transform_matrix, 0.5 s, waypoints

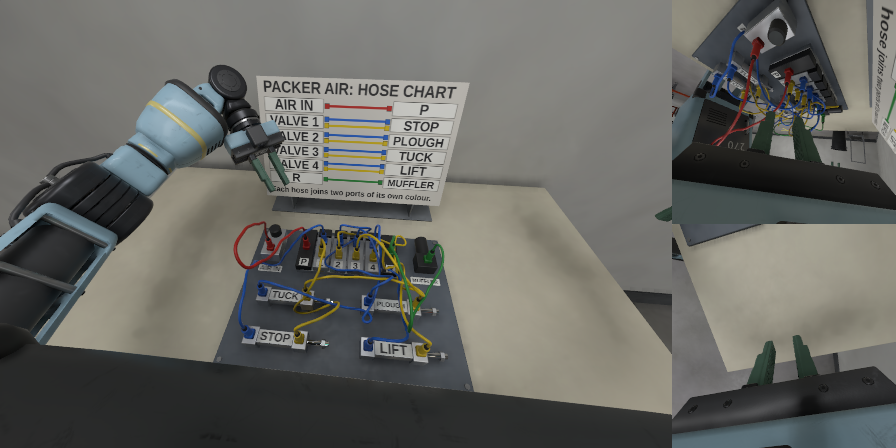R 461 -523 246, -1 18 -98, 100 1 -1, 26. L 552 173 199, -51 -51 -69, 71 -70 0, 25. Base. Head 5 50. Camera 175 7 523, 64 6 -76, 9 -100 0
right matrix: -0.006 1.000 -0.006 0.461 0.984 0.008 0.175 -0.523 0.175 -0.005 -0.984 0.246; gripper: 0.026
left matrix: 0.487 0.711 -0.507 0.552 0.495 -0.703 -0.511 0.173 -0.720 -0.003 -0.694 0.199; gripper: 0.025
base: 0.000 0.000 0.000
head: 0.094 0.870

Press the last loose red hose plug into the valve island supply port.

right matrix: -0.009 1.000 0.003 0.462 0.985 0.008 0.170 -0.522 0.170 0.004 -0.985 0.246
left matrix: 0.488 0.710 -0.507 0.542 0.497 -0.704 -0.508 0.196 -0.718 -0.005 -0.696 0.199
base: 0.011 -0.024 0.000
